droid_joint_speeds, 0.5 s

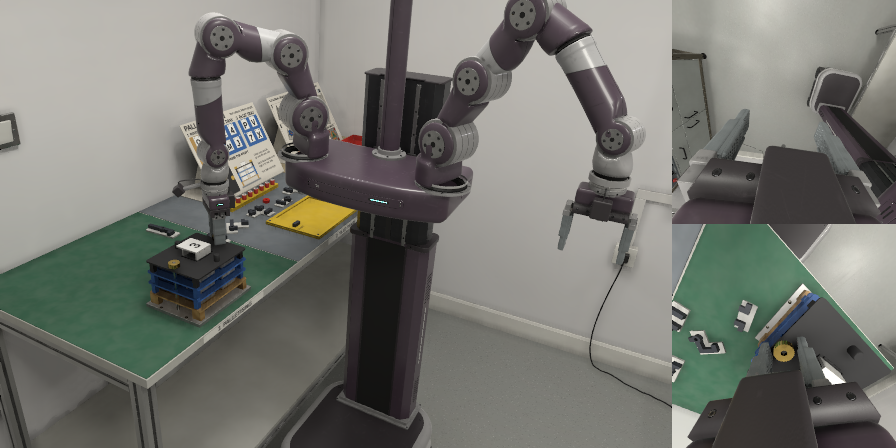R joints 38 18 45 119 -9 -2 -172, 245 -331 145, 0 0 -100, 61 79 1, 38. L joints 72 23 -1 117 0 41 -72, 174 528 324, 0 0 -100, 0 -100 0, 94. Torso joints 847. Base. Camera 1266 546 817, -80 -42 -43, -48 88 4

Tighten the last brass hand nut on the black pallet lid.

[-0.01, -0.16, 0.23, -0.16, -1.12, 0.08, -0.11, 0.60, 0.00, 0.00, 0.00, 0.00, 0.00, 0.00, 0.00, 0.00, 0.000, 0.000, 0.000, 0.000]
